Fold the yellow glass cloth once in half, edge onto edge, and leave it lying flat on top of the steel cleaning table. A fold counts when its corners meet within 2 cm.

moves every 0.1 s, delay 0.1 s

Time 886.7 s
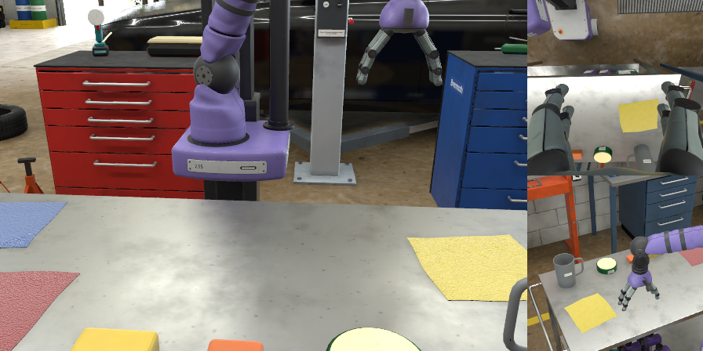C521 R565541511500600500600500493126t518426647i518574647m482574647r482426647e497465558

hold
R502503493t500506500i500494500m500494500r500506500
R505509481500499500500t500512500i500489500m500489500r500511500
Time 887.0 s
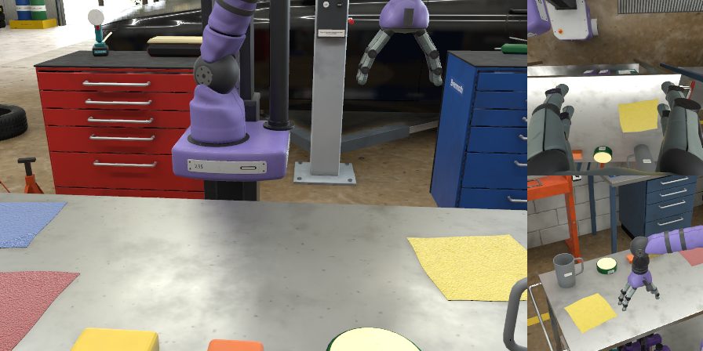C521 R565542510500600500600500493126t518427647i518573647m482573647r482427647e498466558

R508515469500497500500i500489500m500489500r500511500
R510519462500497500500t500509499i500489499m500489499r500511499
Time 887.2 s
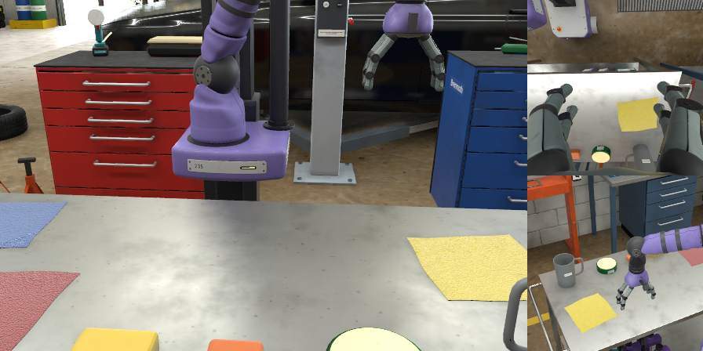C521 R567545503500600500600500495111t518437647i518564647m482564647r482436647e502468554

R511520459500497500500t500506500i500489500m500489500r500511500
R511520459500496500500t500505500i500489500m500489500r500511500
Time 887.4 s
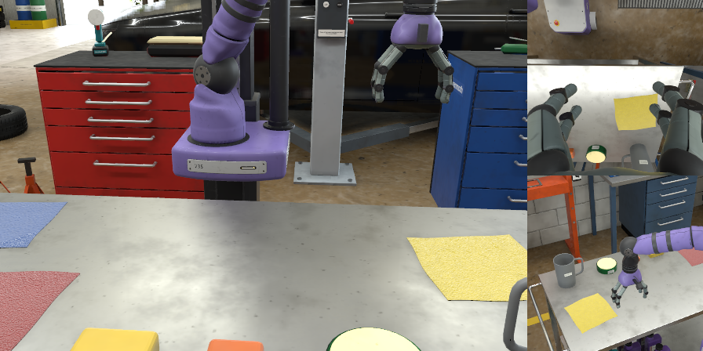C521 R569550494500600500600500497101t518441646i518558647m482558647r482442647e507473547

R511521459500496499500t500506500i500488500m500488500r500512500
R510521460499496499500t500507500i500489500m500489500r500511500
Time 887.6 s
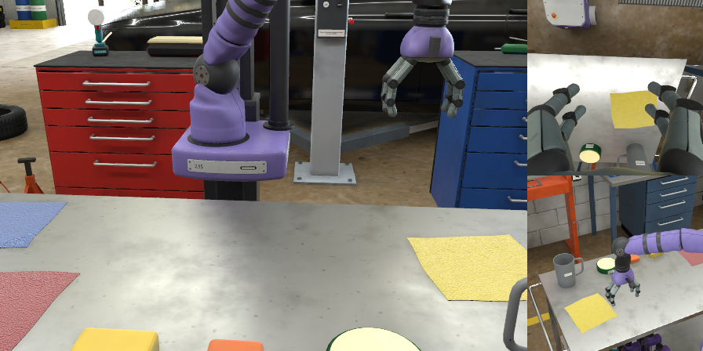C521 R572554485500600501600500500091t518444647i518551647m482551647r482449647e512479540

R510523460499496500500t500508500i500489500m500489500r500511500
R511525462500496500500t500508500i500489500m500489500r500511500
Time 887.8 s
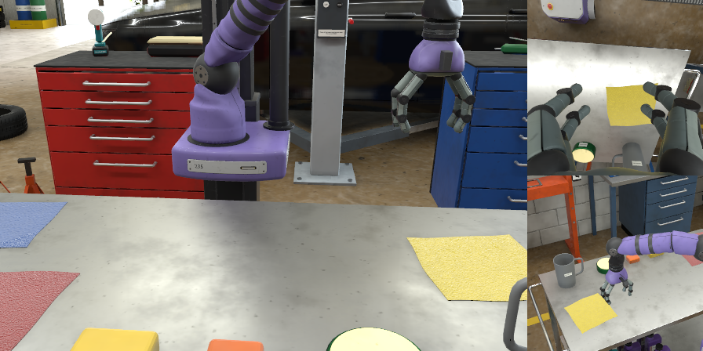C521 R574559476500600500600500504080t518449647i518545647m482545647r482455647e516485534

R510528463500497499500t500508500i500495500m500495500r500505500
R509529464499498499500t500509500i500495500m500495500r500505500
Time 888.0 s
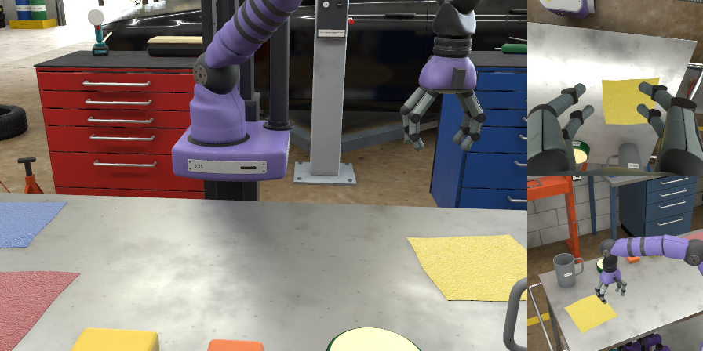C521 R577566468500600501600500506070t518454647i518539647m482539647r482461647e519493527

R509530467499498500500t500509500i500497500m500497500r500503500
R508532470t500499500
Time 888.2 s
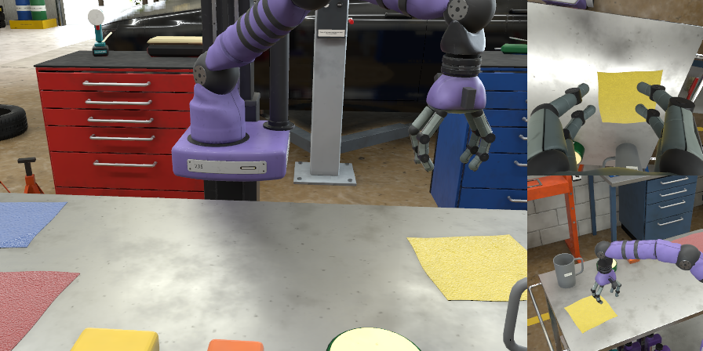C521 R579572460500600500600500508063t518459647i518538647m482538647r482462647e522503521

R506530476499499500500t500507499i500485497m500485497r500515497
R504524483499499499500t500503500i500499500m500499500r500501500
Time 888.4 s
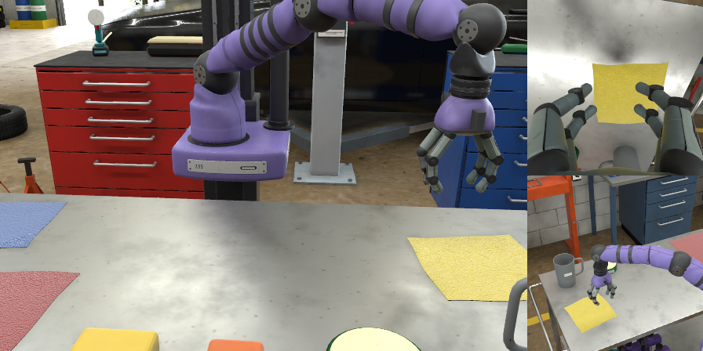C521 R580579455499600500600501508060t518459647i518534646m482534646r482466646e524512516

R503514490500499499500t500507499i500493499m500493499r500507499
R502505496t500501500i500507501m500507501r500493501
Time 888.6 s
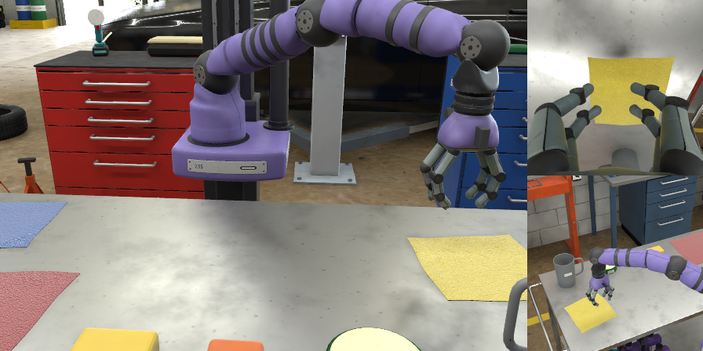C521 R581583452500600500600500509052t518464646i518531646m482531646r482469646e525517514

hold
hold
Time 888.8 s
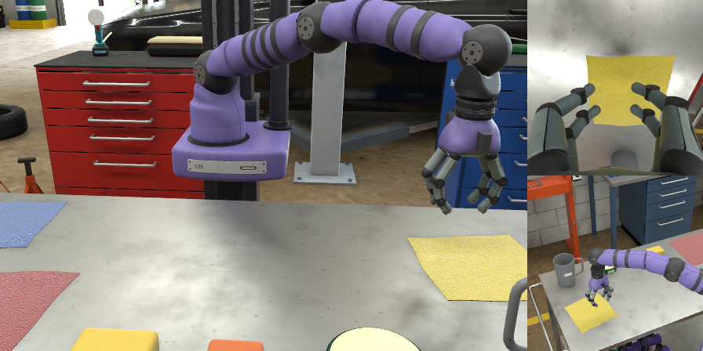C521 R581583452500600500600500509053t518464646i518534646m482534646r482466646e525518514

hold
hold
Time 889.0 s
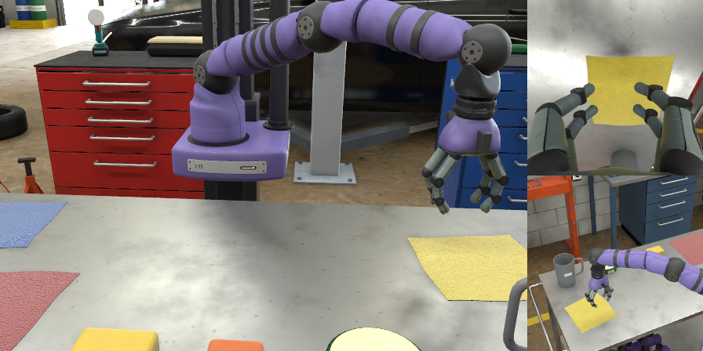C521 R581583452500600500600500509056t518464646i518536646m482536646r482464646e525517514

hold
R499499500
hold
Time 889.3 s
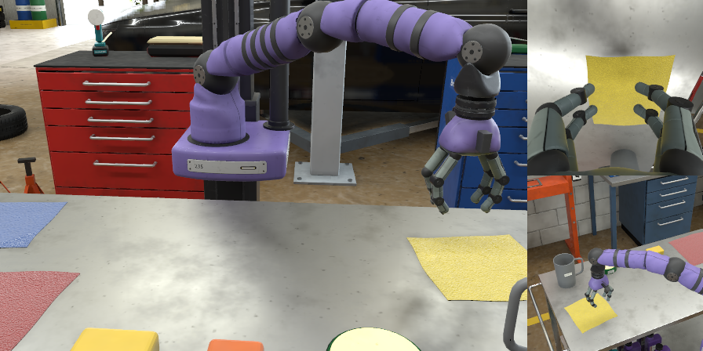C521 R581583452500600500600500509056t518464646i518536646m482536646r482464646e525517514

R500499499
hold
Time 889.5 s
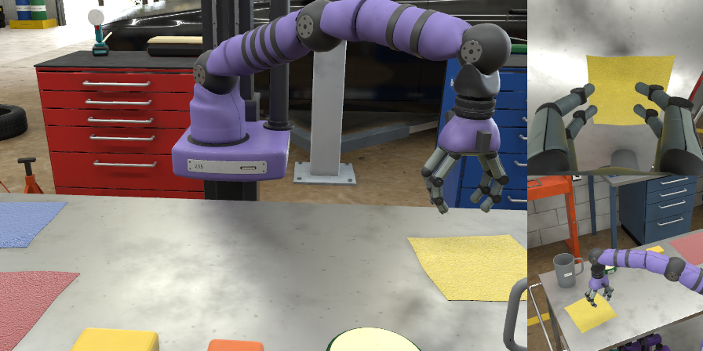C521 R581583452500600500600500509056t518464646i518536646m482536646r482464646e525517514

hold
R500511500
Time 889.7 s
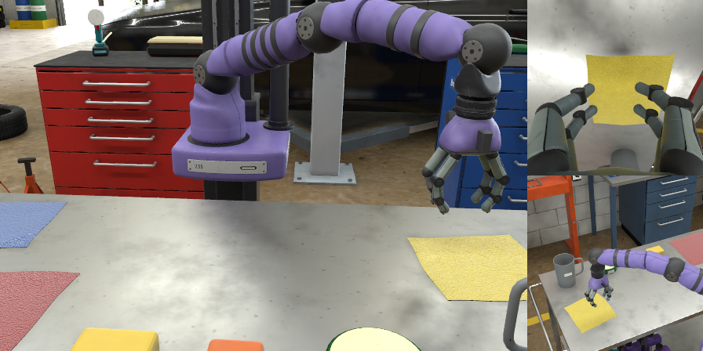C521 R581583452500600500600500509056t518464646i518536646m482536646r482464646e525518514

R501522499
R503529497
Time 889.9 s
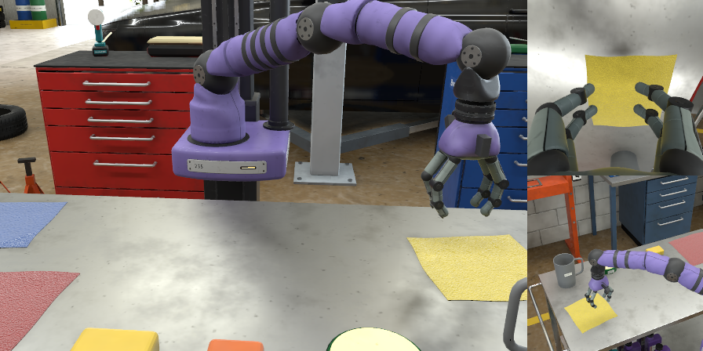C521 R581588452500600500600500509056t518464646i518536646m482536646r482464646e526519513

R503531497
R502529498
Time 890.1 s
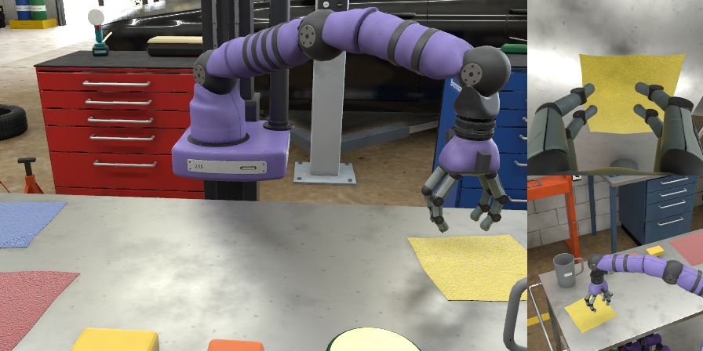C521 R582595451500600501600500509056t518464646i518536646m482536646r482464646e527523512

R501524498
R501517499
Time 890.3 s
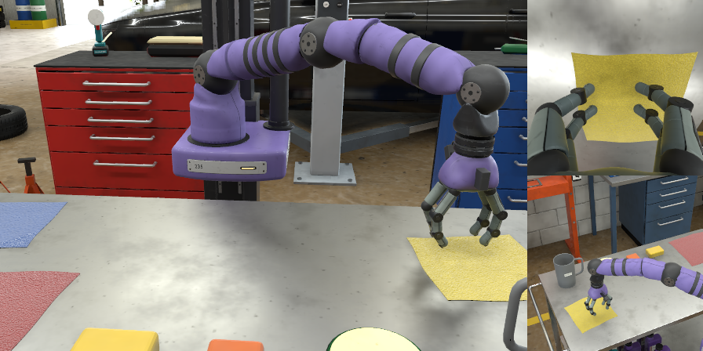C521 R582600450500600500600500509056t518464646i518536646m482536646r482464646e527526511

R501510498
R501505500
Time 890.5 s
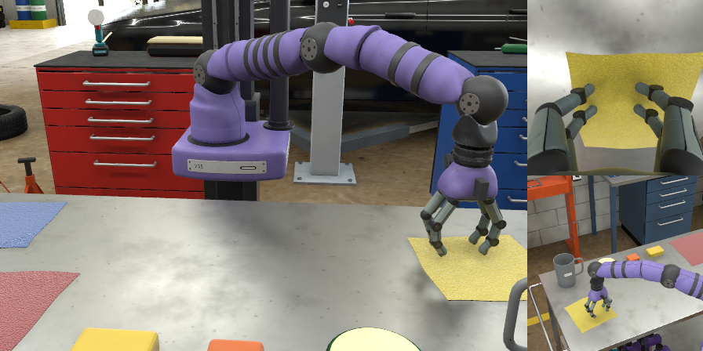C521 R582603450500600500600500509056t518464646i518536646m482536646r482464646e527528511

hold
hold
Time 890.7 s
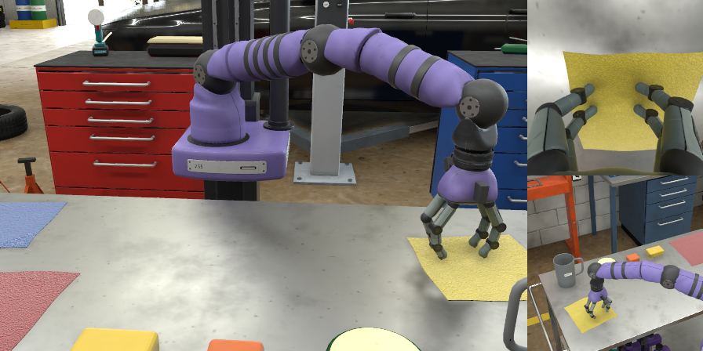C521 R582604450500600500600500509056t518464646i518536646m482536646r482464646e527528511

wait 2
R500500500
R499501500
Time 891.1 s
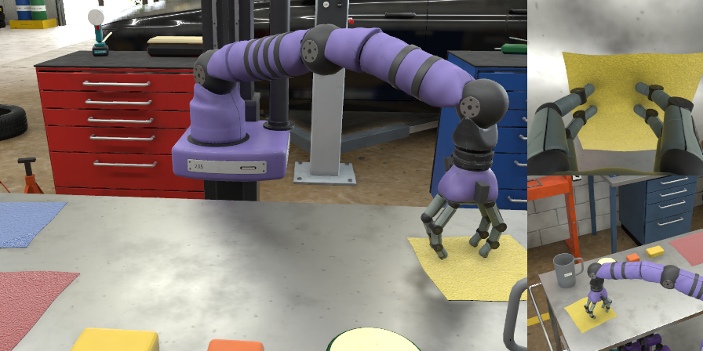C521 R583604450500600500600500509056t518464646i518536646m482536646r482464646e527528511

R499502500
hold
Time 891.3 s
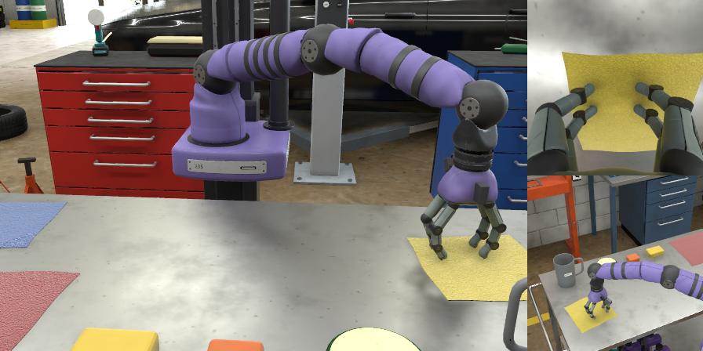C521 R582604450500600500600500509056t518464646i518536646m482536646r482464646e527528511

R500501500
R500501500
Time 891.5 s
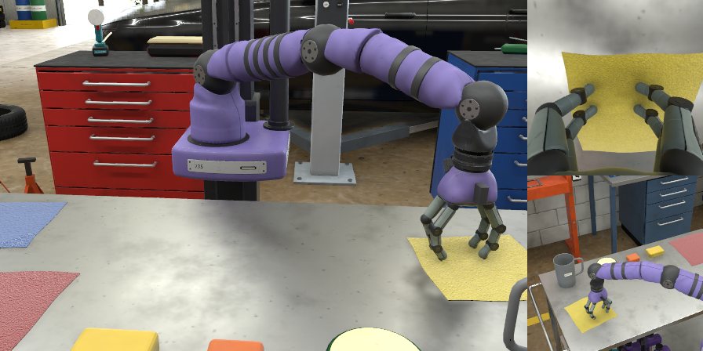C521 R582604450500600500600500509056t518464646i518536646m482536646r482464646e527528511

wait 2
R500501500
hold
R500502500
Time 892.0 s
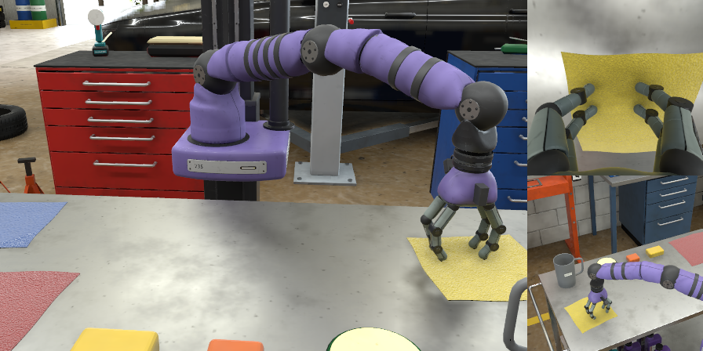C521 R582604450500600500600500509056t518464646i518536646m482536646r482464646e527528511

hold
hold
R500503500
hold
Rr500500501
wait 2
R492503502500503500500
R484503504500505500500i500500501
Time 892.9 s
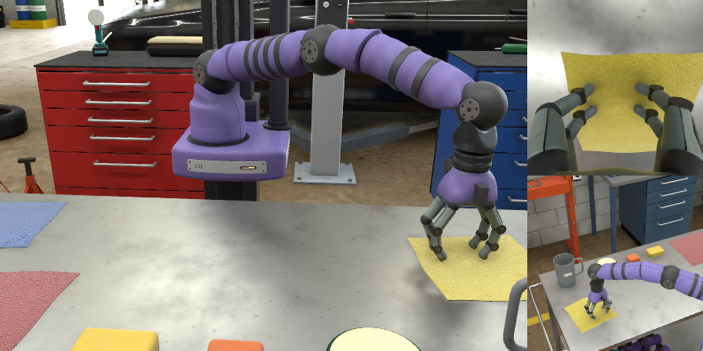C521 R582604450500600500600500509056t518464646i518536646m482536646r482464646e527526511

R475503507501507500500r500499501
R471503509501508500500
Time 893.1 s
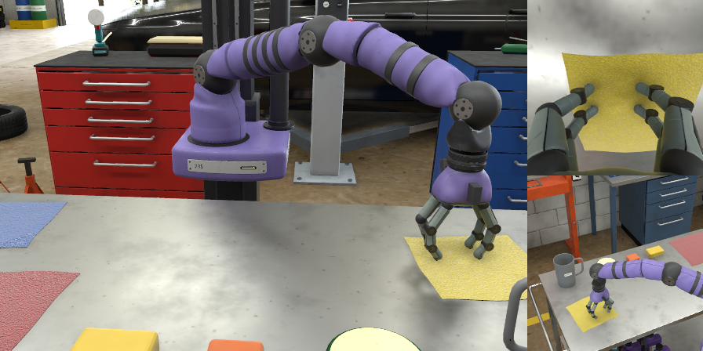C521 R578604451500600500600500504057t518464646i518537647m482536646r482466647e524518512

R468503510500509500500
R467503511500509501500i500498500r500497500
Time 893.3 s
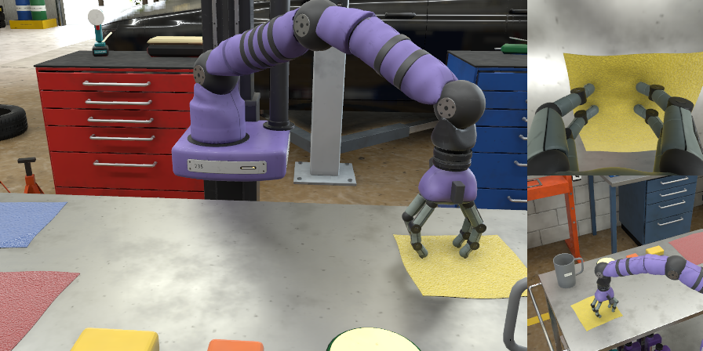C521 R572604453501600500600499498057t518464646i518537647m482536646r482466647e521511514

R467503510501509501500
R469503509501508500500r500496500
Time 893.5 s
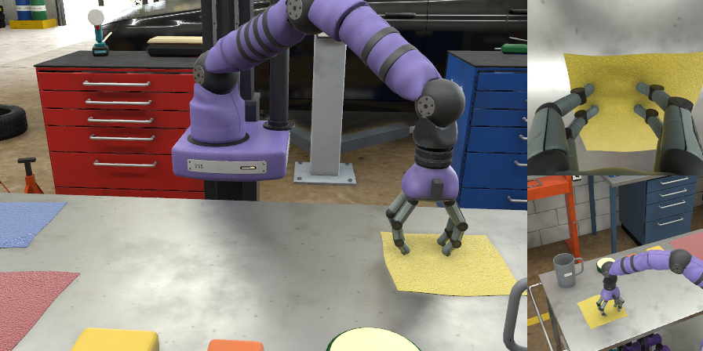C521 R565604455500600499600500491057t518464646i518537647m482536646r482466647e518505515

R475503508501507500500i500498500
R481503506501506501500i500498500r500496501
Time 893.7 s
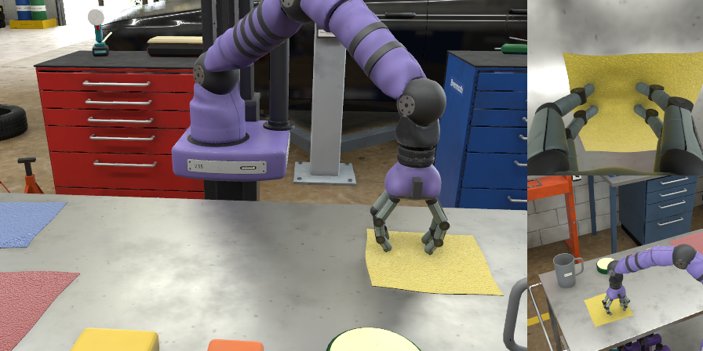C521 R558604457501600500599499485057t518464646i518537647m482536646r482465646e515501516

R489503503
Ri500498500
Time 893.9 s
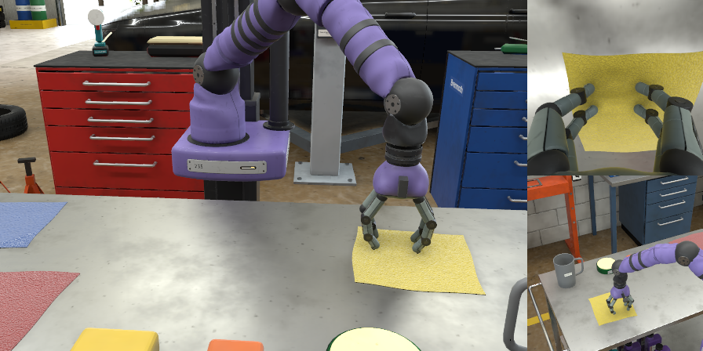C521 R555604458500600500598500482056t518464646i518536647m482536646r482465646e514499517

R499503501
hold
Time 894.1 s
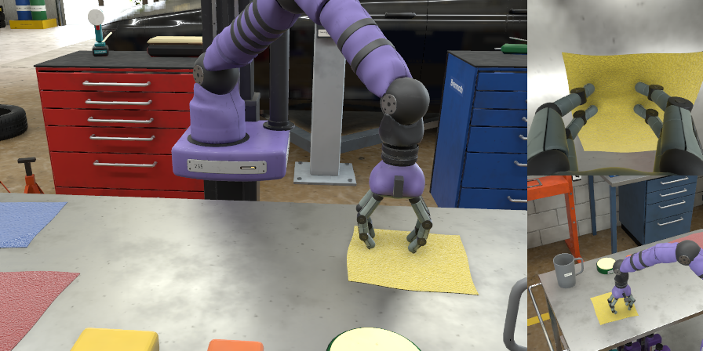C521 R555604458500600500598500482056t518464646i518536647m482536646r482464646e514499517

R499502501
R500494499
R502486496i500499500r500497501
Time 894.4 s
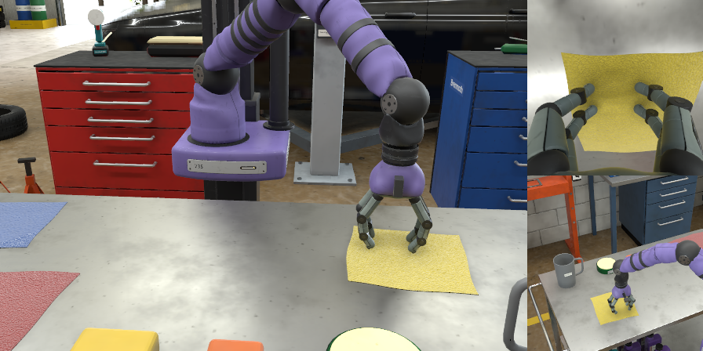C521 R555604457500600500598500482055t518464646i518535647m482536646r482463647e514499517

R508485486500501500500i500501500r500500499
R512492477500502500500r500502499
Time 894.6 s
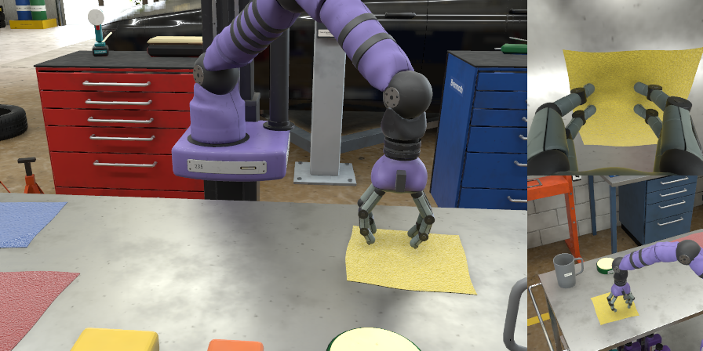C521 R556600455500600500598500481055t518464646i518535647m482536646r482462647e514500516

R511504478
R508512484500501500500
